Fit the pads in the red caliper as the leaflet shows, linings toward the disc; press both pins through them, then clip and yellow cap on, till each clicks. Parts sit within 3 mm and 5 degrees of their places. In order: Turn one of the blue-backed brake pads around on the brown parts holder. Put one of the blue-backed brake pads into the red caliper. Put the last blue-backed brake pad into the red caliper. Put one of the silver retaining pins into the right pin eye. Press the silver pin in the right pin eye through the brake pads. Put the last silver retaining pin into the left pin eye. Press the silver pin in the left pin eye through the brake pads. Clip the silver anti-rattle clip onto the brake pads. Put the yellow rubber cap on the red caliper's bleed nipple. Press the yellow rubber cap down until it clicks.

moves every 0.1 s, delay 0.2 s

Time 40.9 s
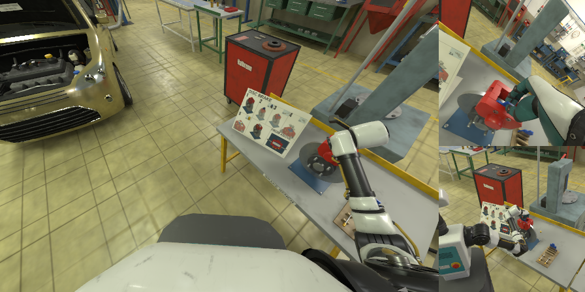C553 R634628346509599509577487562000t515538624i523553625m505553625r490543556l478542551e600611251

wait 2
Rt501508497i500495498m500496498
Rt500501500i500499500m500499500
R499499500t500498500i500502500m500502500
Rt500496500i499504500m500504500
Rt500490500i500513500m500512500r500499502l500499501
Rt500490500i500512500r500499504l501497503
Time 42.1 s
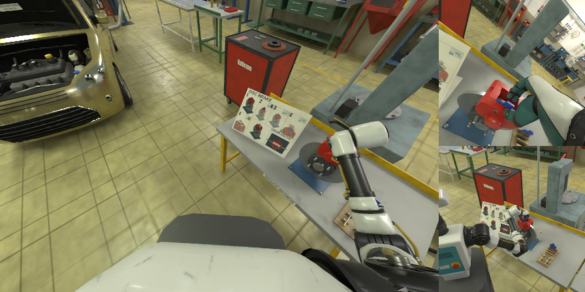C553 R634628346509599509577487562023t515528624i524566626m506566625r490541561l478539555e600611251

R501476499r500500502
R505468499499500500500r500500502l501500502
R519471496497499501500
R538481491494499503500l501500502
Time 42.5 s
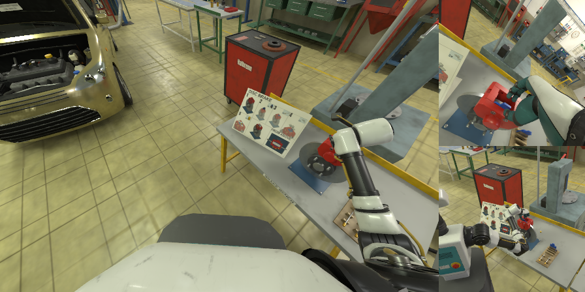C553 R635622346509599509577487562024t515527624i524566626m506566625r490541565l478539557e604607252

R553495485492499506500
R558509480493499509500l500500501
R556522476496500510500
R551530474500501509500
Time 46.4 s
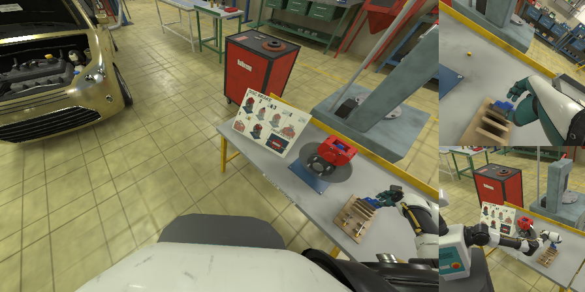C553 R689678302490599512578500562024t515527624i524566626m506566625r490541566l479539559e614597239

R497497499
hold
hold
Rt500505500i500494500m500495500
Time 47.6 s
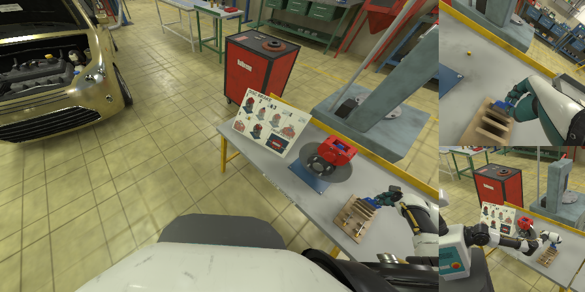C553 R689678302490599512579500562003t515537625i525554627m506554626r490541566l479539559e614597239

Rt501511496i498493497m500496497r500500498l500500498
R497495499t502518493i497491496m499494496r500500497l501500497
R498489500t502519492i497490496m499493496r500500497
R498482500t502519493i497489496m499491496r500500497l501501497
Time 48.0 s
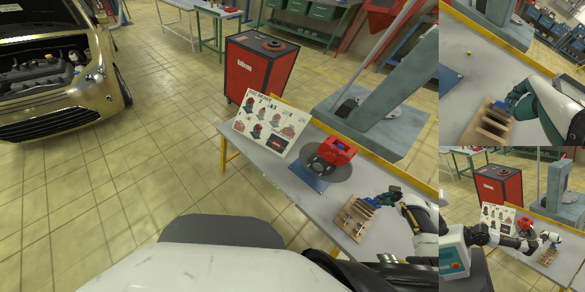C553 R689678302490599512579500562000t515538624i524553626m506554625r490541564l479539558e614597238

R498477500r500500497
R497476499r500500497l500500498
R497478500r500500497l500500498
R497485500
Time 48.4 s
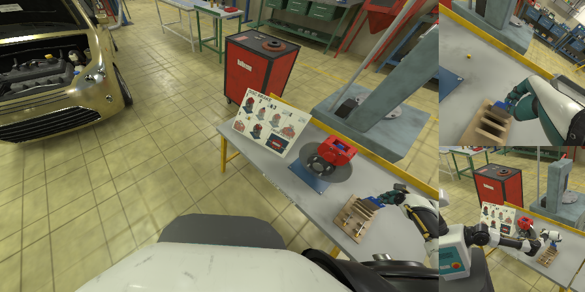C553 R689672302490599512579500562000t514538624i524552626m506553625r490540561l479540555e617591232

Rr500501497l500501498
hold
hold
R497492500r500501499l500501499
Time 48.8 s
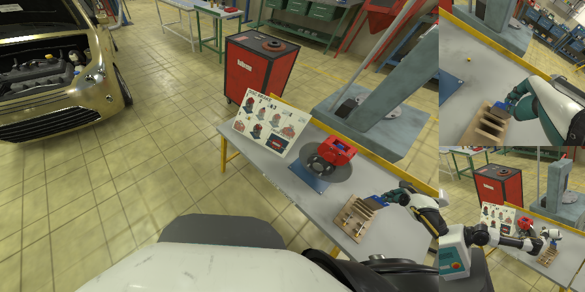C553 R689669302490599512579500562000t514538624i524552626m506553625r490541558l478541552e619588231

R497487501
R496479505499501500500
R494473512r500501499
R491468521498501500500
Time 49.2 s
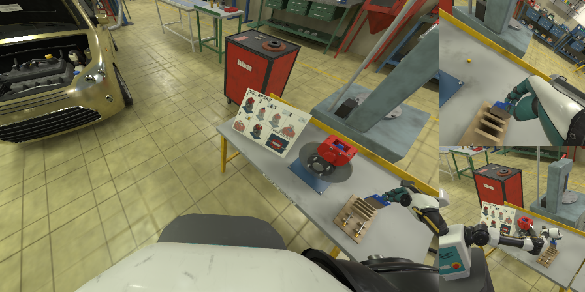C553 R688664304490599512579501561000t514538624i524552626m506553625r490542557l478541551e620585229

R489466528496502499500
R487467531496503499500
R487470529497503500500
R488475522
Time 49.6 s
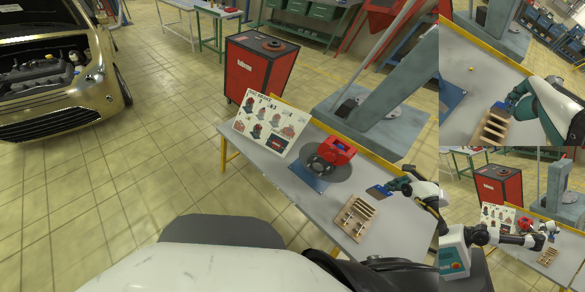C553 R685653313491599508581502559000t514538624i524552626m506553625r490543556l478541551e622580232

R490481515499502501500
R493488508
R496493504
hold
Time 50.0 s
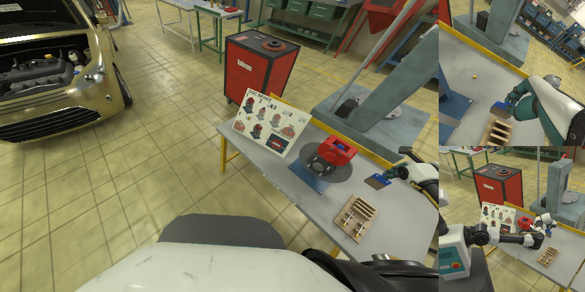C553 R682646320490599507582504557000t514538624i524552626m506554625r490543556l478541551e622582235

hold
Rt504519493
hold
hold
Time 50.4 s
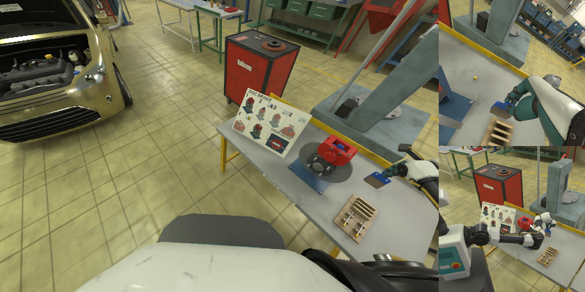C553 R682645321490599507582504557000t515538624i524552626m506553625r490543556l478541551e622582236

hold
hold
R499497498
hold
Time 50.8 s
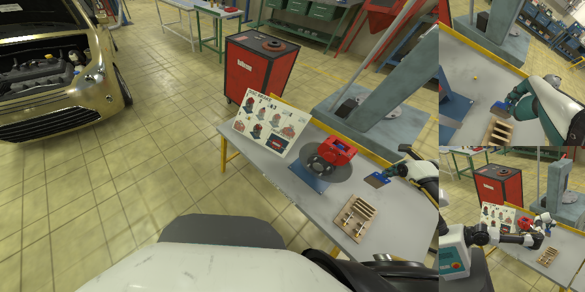C553 R682645321490599507582504557000t515538624i524552626m506553625r490543556l478541551e622582236

hold
hold
R498498499
R498502499e499508501
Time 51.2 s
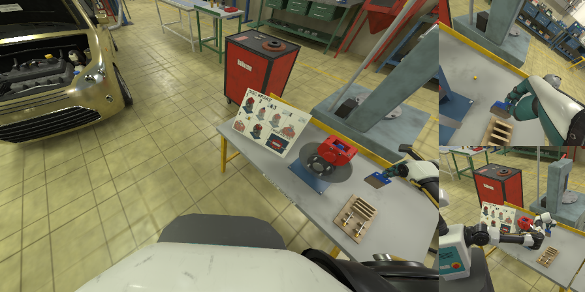C553 R682645321490599507582504557000t515538624i524552626m506553625r490543556l478541551e622582235

R498511499e499516502
R498519499e499524502
R499522500e499526502
R499518500e501521501
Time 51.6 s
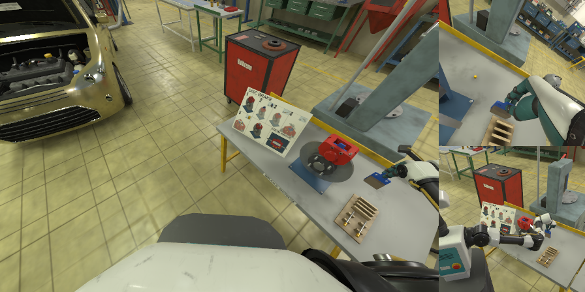C553 R682647320490599507582504557000t515538624i524552626m506553625r490543556l478541551e622583235

R498511500e501515500
hold
hold
R498495498
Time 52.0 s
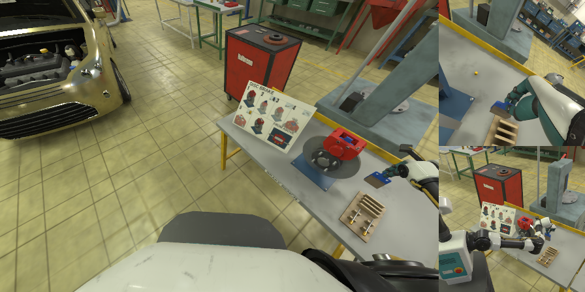C554 R682645320490599507582504557000t515538624i524552626m506553625r490543556l478541551e622580234

hold
hold
R497494501
R495488504
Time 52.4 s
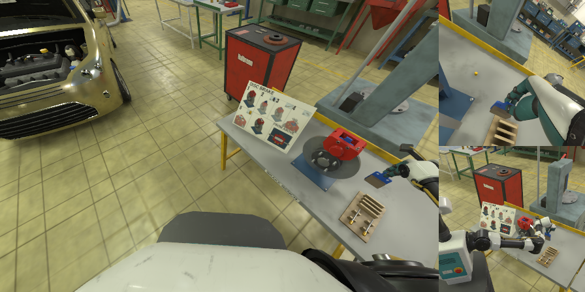C554 R682645320490599507582504557000t515538624i524552626m506553625r490543556l478541551e622581235

R493478509
R491469513500501501500
R489457517500500500500
R489448519
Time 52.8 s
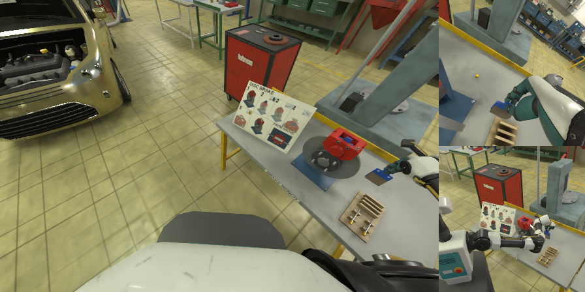C554 R679636324490599507583505556000t515538624i524552626m506553625r490543556l478541551e624577235

R488442520499499498500
R486440519499499498500
R483439517499498496500
R480441515499498496500
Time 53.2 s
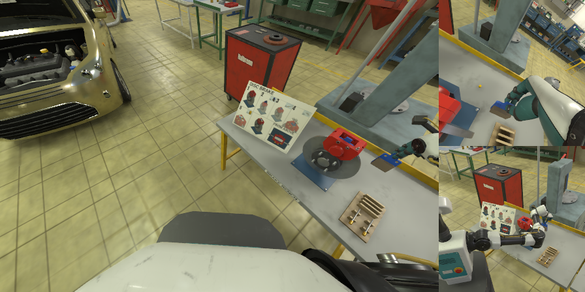C554 R676617332492599506582503557000t515538624i524552626m506553625r490543556l478541551e625571239

R473443516500499496500
R465451518502499497500
R456464521504499499500
R450478524505500501500
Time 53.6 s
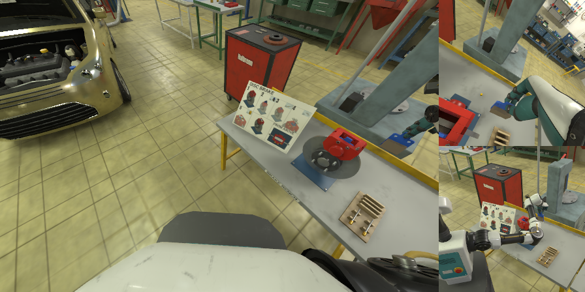C554 R664593340498600508581497559000t515538624i524552626m506553625r490543556l478541551e624575248

R451494523505500504500
R456506521505500505500
R467513515503500505500
R478514509502500503500
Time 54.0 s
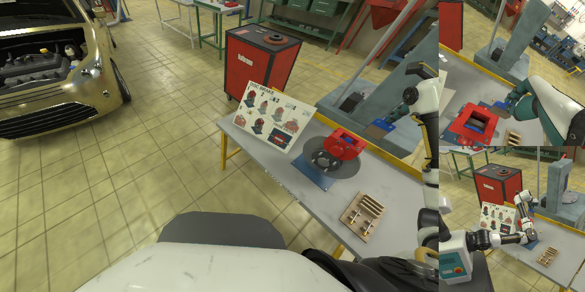C554 R647591348494599514581497559000t515538624i524552626m506553625r490543556l478541551e616586259

R489510503
R495506500501499501500
hold
hold
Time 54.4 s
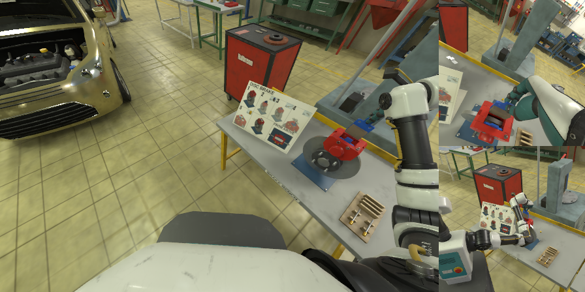C554 R641596351491598516581498559000t515538624i524552626m506553625r490543556l478541551e613591260

hold
hold
hold
hold
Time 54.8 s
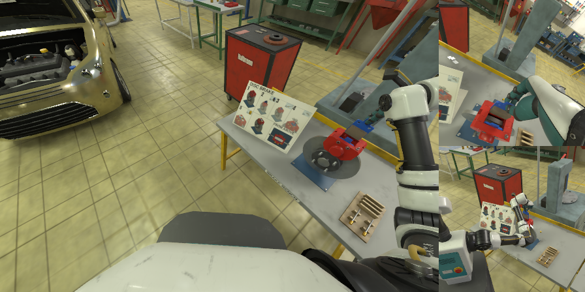C554 R641596351490598516581498559000t515538624i524552626m506553625r490543556l478541551e614591259

hold
R499501499
R499506499
R499510500
R499511500
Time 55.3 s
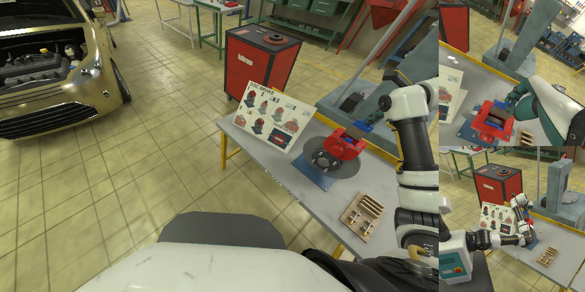C554 R641598351490598516581498559000t515538624i524552626m506553625r490543556l478541551e614591259

R500512500
R500514500
R500515500
R499516500
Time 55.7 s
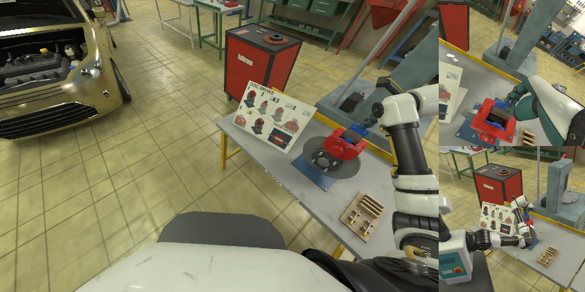C554 R642605351490598516581499559000t515538624i524552626m506553625r490543556l478541551e613593257

R499518499
R498519499t502519492m500492496
R498518499
R499514499
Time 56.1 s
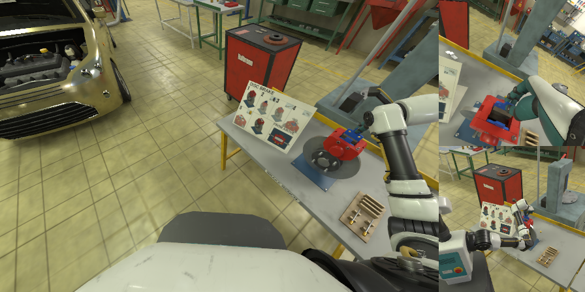C554 R642612351490598516581499559000t515538624i524552626m506553625r490543556l478541551e612596255

R499508499
R499503500
hold
hold
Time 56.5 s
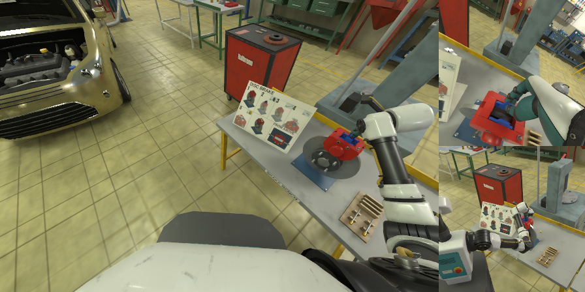C554 R642617351490598516581498559000t515538624i524552626m507553625r490543556l478541551e610598254

R499499499
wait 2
R499500499499500500500t501510497i499495498m499496498
Rt500499500i500499500m500499500
Rt500498500i500502500m500502500
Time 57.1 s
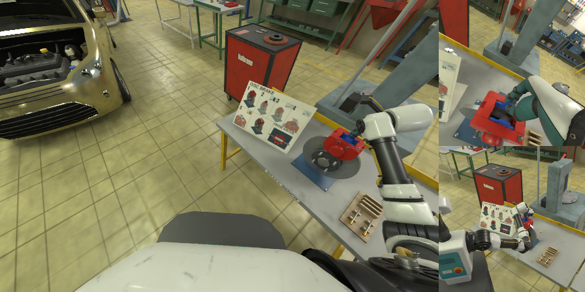C554 R642617351490598516581498559000t515538624i524552626m507553625r490543556l478541551e610598254

Rt500496500i500504500m500504500
Rt500491500i499513499m500512500r500499502l500499501
R498499500t500489500i499514499m500515500r500499504l501497503
Rt500494500i500509499m499515500l501498505
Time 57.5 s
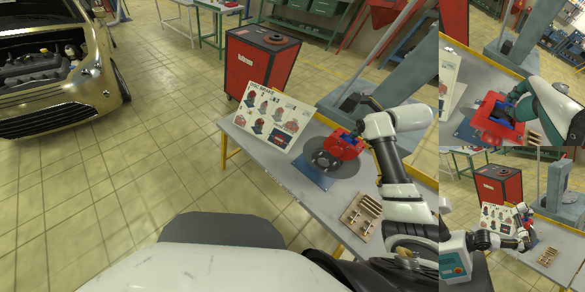C554 R642617351490598515581499559006t515534624i524556626m507555625r490543556l478541551e610598254

Ri500503500m499511501r500499506
R499498500t500501500l500500502
Rm500499501r500499505l500500502
R499493500m500495500r500500502
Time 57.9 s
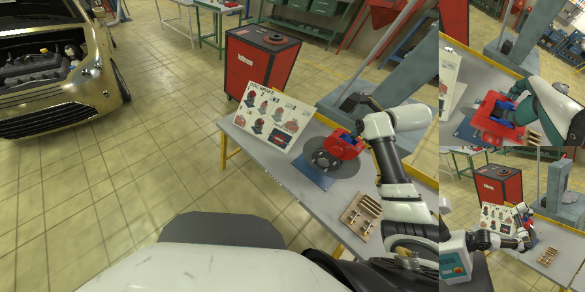C554 R642617351490598515581499559029t515527624i524567625m506573625r490541563l479539556e610599255

R499484499m500494500r500500502l500500502
R499476497500501497500
R501471493500501493500l500500502
R502473485499502486500
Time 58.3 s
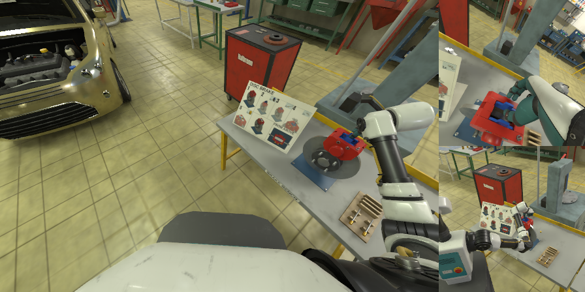C554 R642614351490598515581499559025t515527624i524567625m506568625r490540566l478539558e611597255

R503479475497503478500
R501490468496504473500
R499501464496503470500
R498513460496502469500
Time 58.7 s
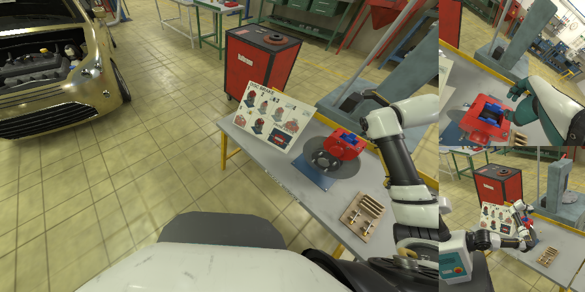C554 R644605344514598513580481556025t515527625i524567625m506567625r490540566l478539560e614595248

R498522458496501469500
R500529457495500471500
R502533457495499472500
R504536457494497473500
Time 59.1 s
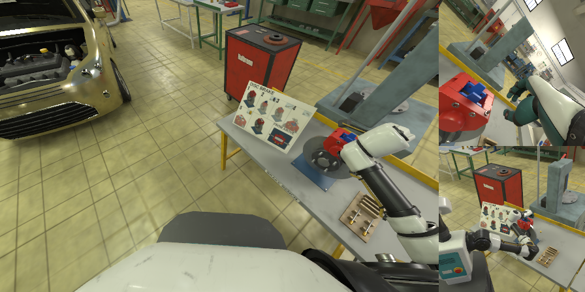C554 R646610327554584508567451556025t515527625i524567625m506567625r490540566l478539560e614597229

R505537457493495473500
R505536458491492474500
R504537458489490474500
R502537460488487475500
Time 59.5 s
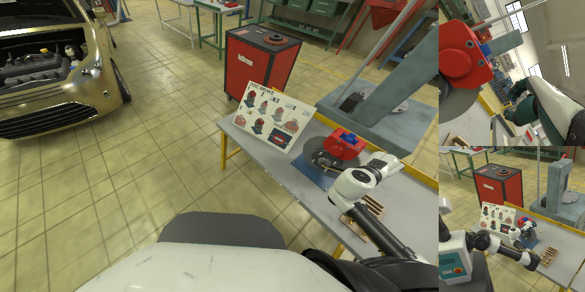C554 R649624310582557505541435564025t515527625i524567625m506567625r490540566l478539560e610597211

R500538462487485476500
R498540463485482479500
R497543463483481481500
R496544464482480484500
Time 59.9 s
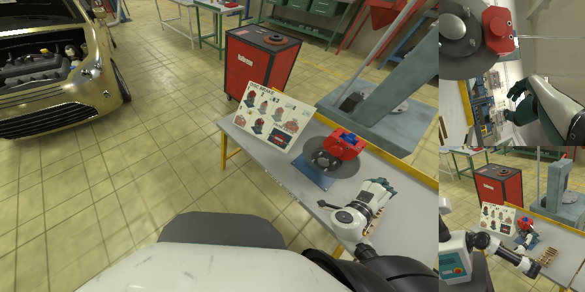C554 R650639294595527515505439579025t515527625i524567625m506567625r490540566l478539560e606594200

R496547463481480486500
R497548462480479488500
R498550461479479490500
R499546463479481493500
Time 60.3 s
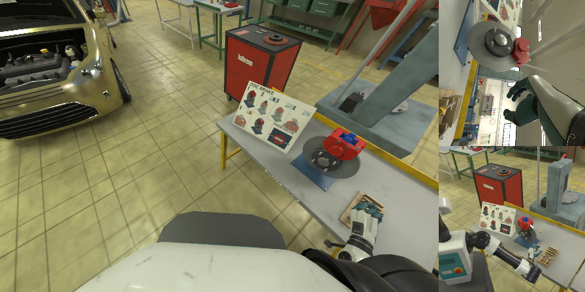C554 R649658279592512537469464588025t515527625i524567625m506567625r490540566l478539560e604593195

R501541468481484495500
R503531477485487497500
R505522486488491498500
R505513493492494499500
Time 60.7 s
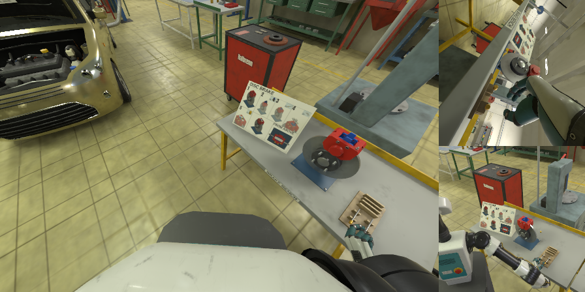C554 R648677264581516556444492583025t515527625i524567625m506567625r490540566l478539560e603596197

hold
hold
hold
R499498501
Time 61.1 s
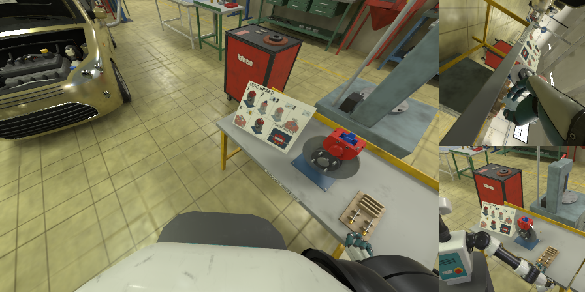C554 R650682261577520561438500579025t515527625i524567625m506567625r490540566l478539560e603596198

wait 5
R499498503
hold
R500498503
hold
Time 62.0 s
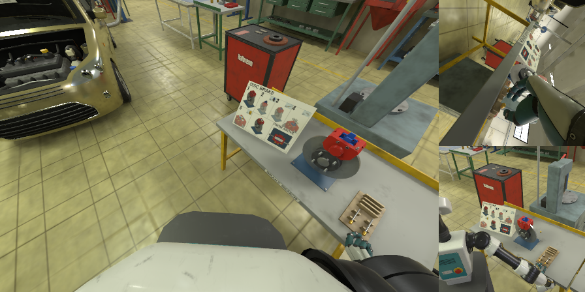C554 R650682262577520560438500579025t515527625i524567625m506567625r490540566l478539560e603597199

hold
hold
R503500504
R507501507
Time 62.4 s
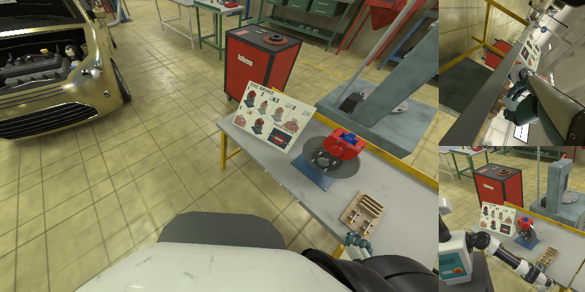C554 R650682262577520560438500579025t515527625i524567625m506567625r490540566l478539560e603597199

R509502509
R509501509
R508501508500500500500
R508500507
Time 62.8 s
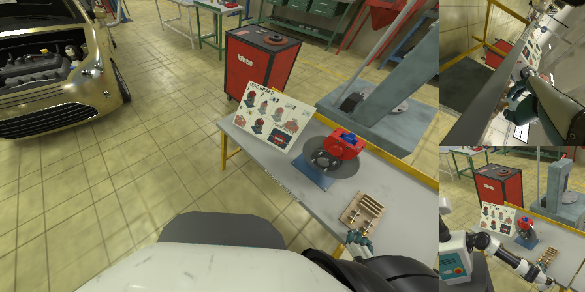C554 R654683265577520560438500579025t515527625i524567625m506567625r490540566l478539560e603599202

R504500505
hold
R499498501
hold
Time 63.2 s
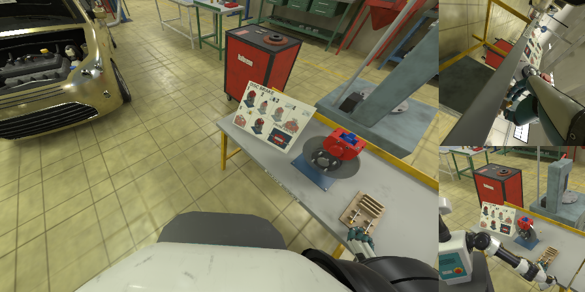C554 R656684267577520560438500579025t515527625i524567625m506567625r490540566l478539560e604601205

hold
Rt500505500i500495500m500495500
hold
Rt500505500i500495500m500495500
Rt500505500i500495500m500495500
Rt500505500i500495500m500495500
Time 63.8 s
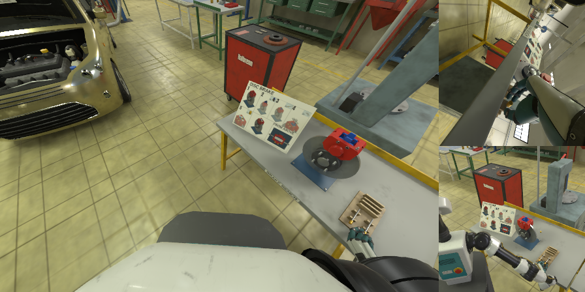C554 R656684267577520560438500579016t515531625i524562625m506562625r490540566l478539560e604600205

Rt500505500i500494500m500495500
Rt500505500i500494500m500495500
Rt500500499i500494500m500500499
Rt500504499i499498499m500498499
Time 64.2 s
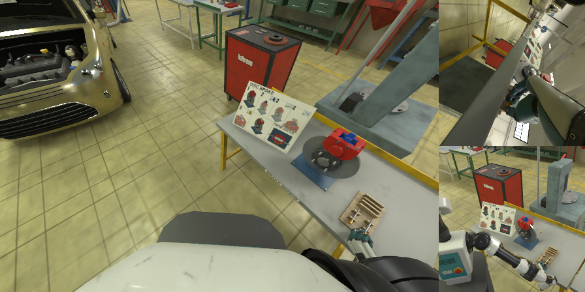C554 R656684267577520560438500579006t515536625i524556626m506557626r490540566l478539560e604600205

Rt501510497i499497498m500495498r500500498l501500498
R499495501t501513496i499497498m500494498r500500497
R499489501t501511496i499496498l501501497
R499484501i499495498r500500497
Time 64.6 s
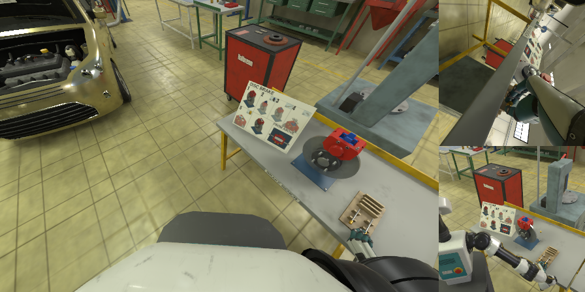C554 R656684267577520560438500579004t515537625i524555626m506557626r490540565l479539559e604600204

R499482501r500500497l501500498
R499486501t501509497m500494497l500500498
R498492501r499500497l500500498
hold
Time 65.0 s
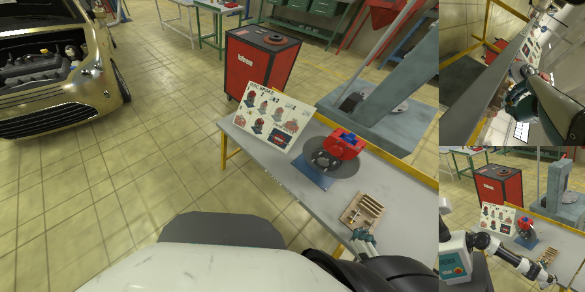C554 R656679267577520560438500579003t515538624i524555625m506557626r491540562l479540556e607594201

Rm499494497r500501497l500501498
hold
hold
R498495503501500500500r500501498l500501498
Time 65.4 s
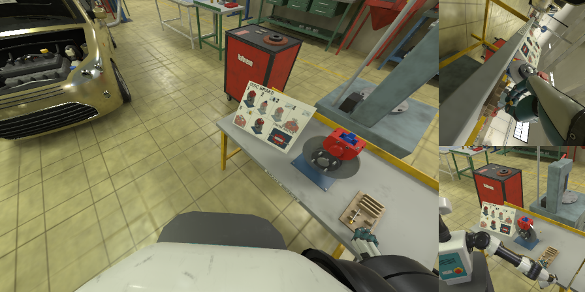C554 R656678267577520560438500579003t516538624i524555625m506557626r490541559l479540553e607594201

R495490507503499500500
R489484515505498500500
R483479523507498500500t500509497r499501499
R475472530510498500500
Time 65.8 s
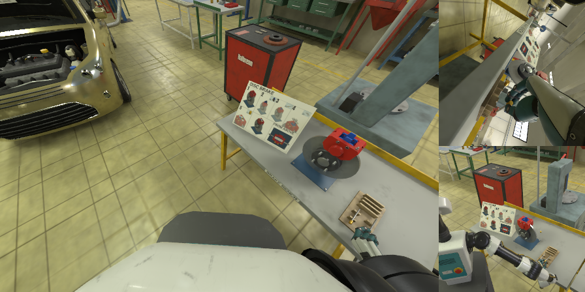C554 R655676269577519562438498578003t516538624i524555625m506556625r490542556l478542551e608592201

R469467534513498501500
R463462535514498501500t500510497i498495498m500493497r500501500
R460461532512499501500t500511497i498494498
R456460530510500501500t500513495m500492496
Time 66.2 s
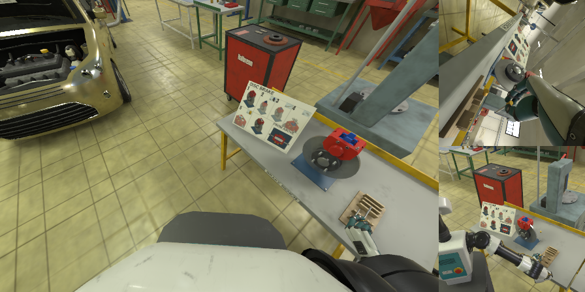C554 R642662282575509566436484575003t516538624i524555625m506556625r490543556l478542551e609589200

R455460528509501501500
R455460528506502501500
R457461531504501501500t499512496i498493497
R462461537502500502500
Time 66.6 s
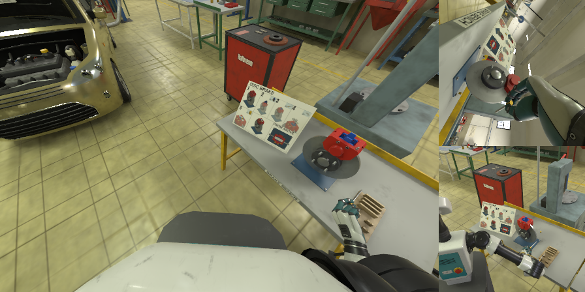C554 R627648292575502566437474573002t516539624i524555625m506556626r490543556l478542551e610586198

R468462542502498502500
R477464543502497502500
R485469541503496502500
R494475534503497502500
